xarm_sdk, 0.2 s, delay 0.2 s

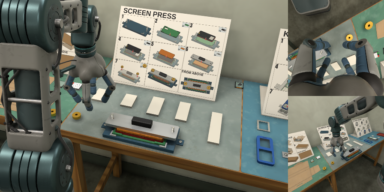R 524 248 104, 0 0 -100, 82 57 0, 62, tips 0 -41 157, 40 0 158, 0 40 157, -40 0 157. Camera 21 -275 647, 67 43 -60, 55 -83 2
arm.set_servo_cartesian([524.1, 247.6, 104.4, -179.9, 0.1, 124.4])
arm.set_gripper_position(329)
arm.move_thumb(0.0, -40.6, 157.2)
arm.move_index(40.3, 0.0, 157.5)
arm.move_middle(0.0, 40.5, 157.5)
arm.move_ring(-40.2, 0.0, 157.2)

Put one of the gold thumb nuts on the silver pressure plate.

arm.set_servo_cartesian([517.1, 271.8, 100.5, -179.9, 0.2, 134.3])
arm.set_gripper_position(328)
arm.move_thumb(0.0, -41.0, 157.4)
arm.move_index(41.1, 0.0, 157.2)
arm.move_middle(0.0, 41.2, 157.1)
arm.move_ring(-39.9, 0.0, 157.2)
